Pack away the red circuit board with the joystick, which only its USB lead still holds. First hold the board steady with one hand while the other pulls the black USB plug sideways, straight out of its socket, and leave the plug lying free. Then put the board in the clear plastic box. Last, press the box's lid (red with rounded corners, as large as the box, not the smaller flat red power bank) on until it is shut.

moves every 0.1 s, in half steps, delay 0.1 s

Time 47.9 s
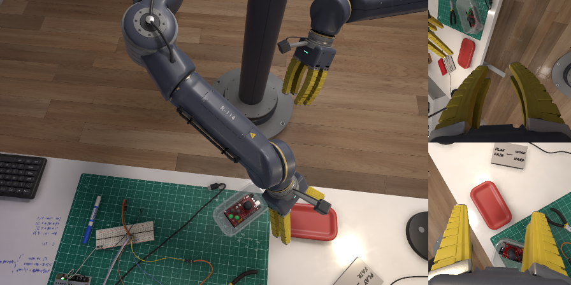C567 R545690276545584470436507424110e461613352 L548678356477582447464543583041e643601386

R524512499490466490500
R524514499490464490500
R524514499490466490500
R522512499492468492500
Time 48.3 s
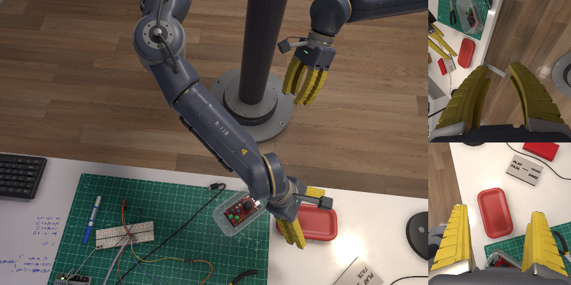C567 R551693275558578478459504409110e465621353 L548678356477582447464543583041e643601386

R520508499492474494500
R515508501493480495500
R508504500495488497500
R504502499498494498500
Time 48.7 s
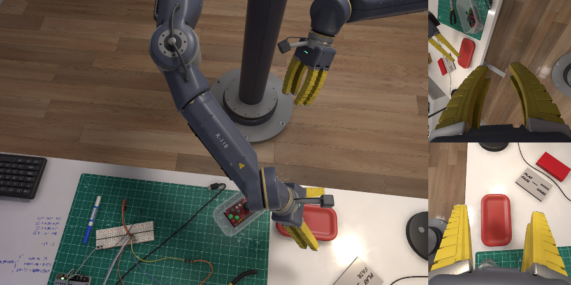C567 R555695275566574486478501402110e472627353 L548678356477582447464543583041e643601386

hold
hold
hold
R500514500500498502500
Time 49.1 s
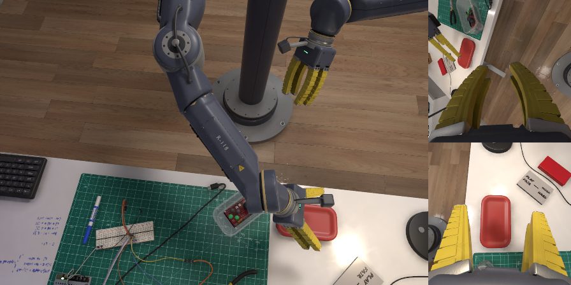C567 R556696275567573487481500402110e473627354 L548678356477582447464543583041e643601386

R500530502501494504500
R503548505502492508500
R501558506502492510500
R501556506500494508500
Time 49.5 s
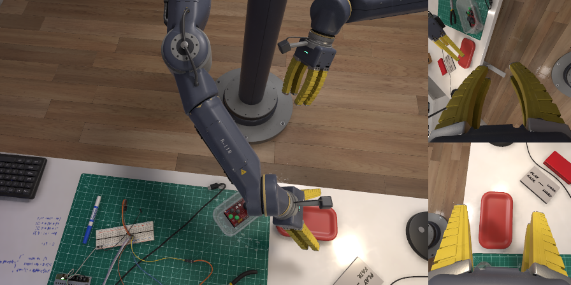C567 R556702276565575490485500401110e479630354 L548678356477582447464543583041e643601386

R500548502499496506500
R500540500
R502534502
R500526500
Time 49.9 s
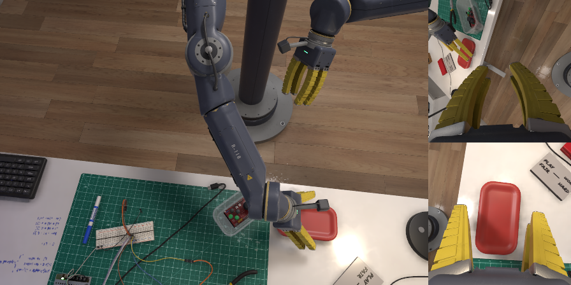C567 R556713277562578493488500401110e490634355 L548678356477582447464543583041e643601386

R500518498
R502510500
hold
hold
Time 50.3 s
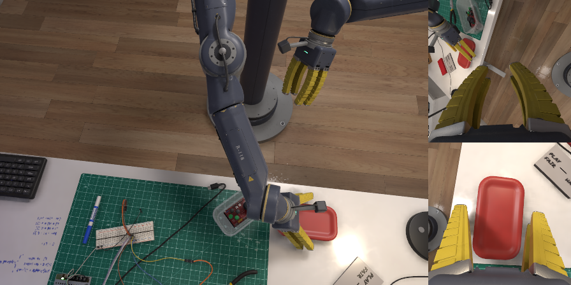C567 R556717277562578493488500401110e497636357 L548678356477582447464543583041e643601386

hold
R500500500500500500475
hold
hold
hold
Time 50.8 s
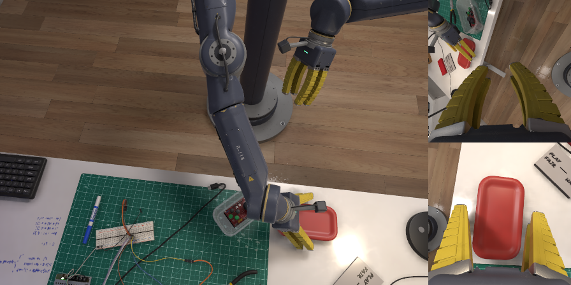C567 R556717277562578492488500401108e497636357 L548678356477582447464543583041e643601386

hold
hold
hold
hold
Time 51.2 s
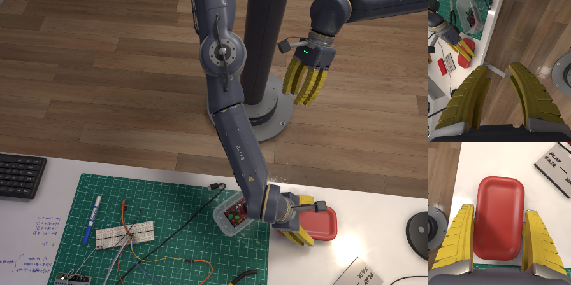C567 R556717277562578492488500401093e497636357 L548678356477582447464543583041e643601386

hold
hold
R500496498502504502500
R498490498502510502500
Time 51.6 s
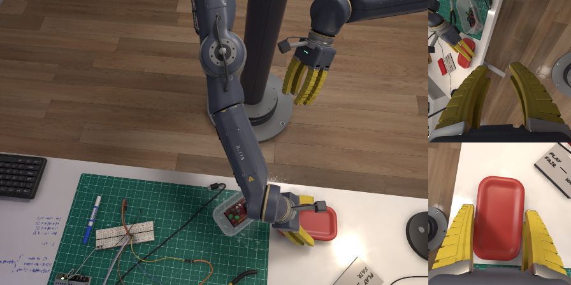C567 R556717277562578492488500401093e497636357 L548678356477582447464543583041e643601386

R496480499505516503500
R494474499507524505500
R496468501510528506500
R494464501512532508500
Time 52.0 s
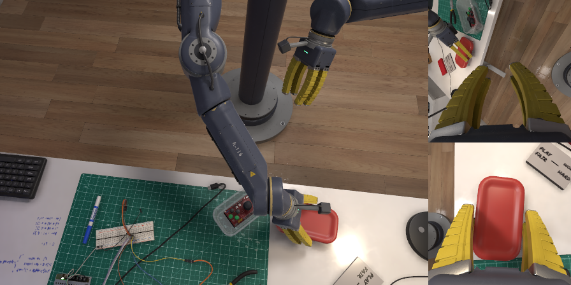C567 R556712276557581487473504404093e485634355 L548678356476582447464543583041e643601386

R492464502512534508500
R492464502512534508500
R494464499512532508500
R494464499512532508500
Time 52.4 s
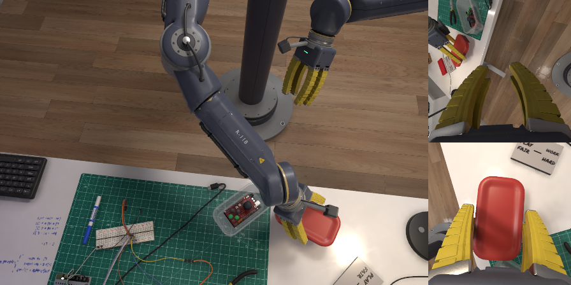C567 R554705277548585480449509414093e476625352 L548678356476582447464543583041e643601386

R492466502512534508500
R490466502512534508500
R488470501510534508500
R486474501510536506500
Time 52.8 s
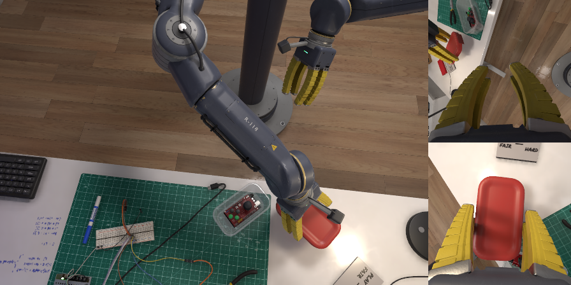C567 R553698277539589477431512429093e474615350 L548678356477582447464543583041e643601386

R482478502507536505500
R479480505505536505500
R477484505503536505500
R472488504503536503500
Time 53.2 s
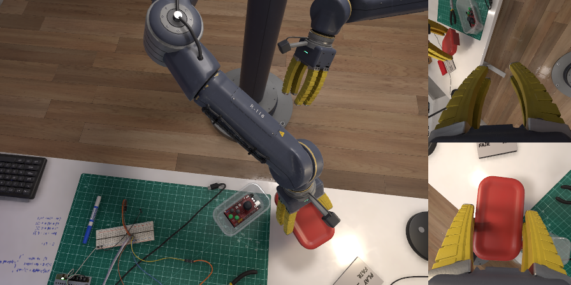C567 R548692278527592471412512454093e472608349 L548678356476582447464543583041e643601386

R468492503502536502500
R464496506500536502500
R464498506498536502500
R464498506497536503500
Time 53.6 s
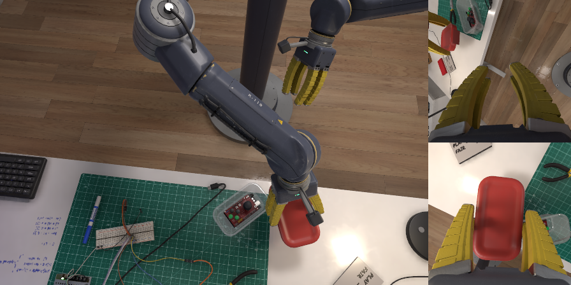C567 R541691279517592466403511480093e469604349 L548678356476582447464543583041e643601386

R463500507498536502500
R464498506498536502500e494484499
R464498506498536502500
R463498507497536503500
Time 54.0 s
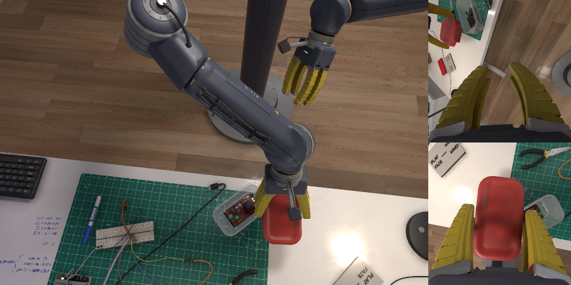C567 R533690280506592461401509508093e466601349 L548678356476582447464543583041e643601386

R461500507497536503500
R463500507498536502500
R464500506498536502500
R464500506498536502500
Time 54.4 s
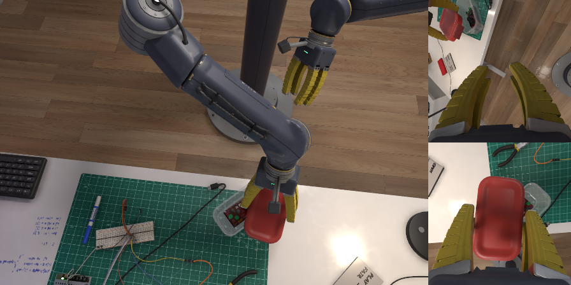C567 R524690281493591459407509535093e464599349 L548678356476582447464543583041e643601386

R464500506498536502500
R464500506497536503500
R464504506495536503500
R465508508492534502500
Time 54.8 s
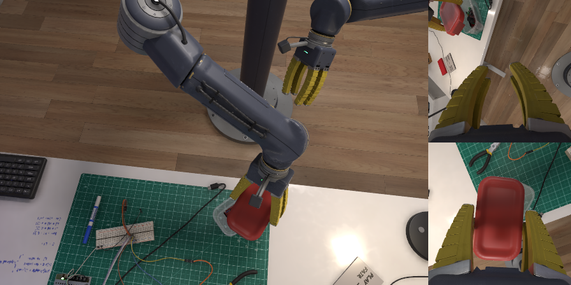C567 R516690283481590461420509559093e463599349 L548678356477582447464543583041e643601386

R467512508490532502500
R470514505488530503500
R476512503490524500500
R482508504494518499500
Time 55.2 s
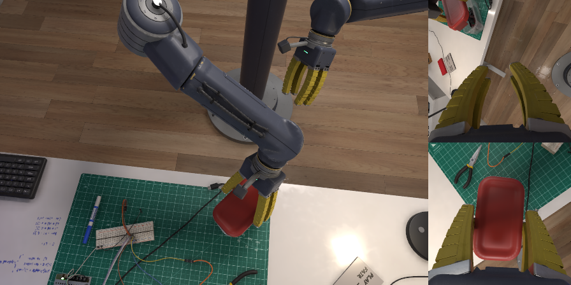C567 R509693284470587460436513576093e463601349 L548678356477582447464543583041e643601386

R490504502496512501500
R496502501
hold
R500500498500500500500
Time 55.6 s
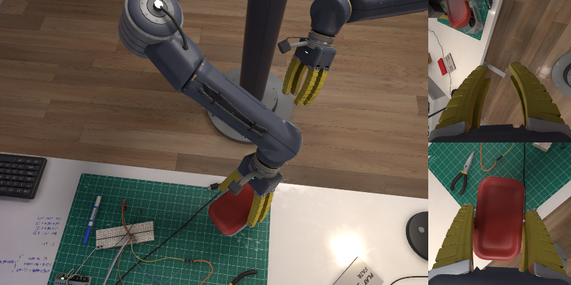C567 R507694285467585460441515580093e463602349 L548678356477582447464543583041e643601386

hold
hold
R500512500498500500500
R498524500
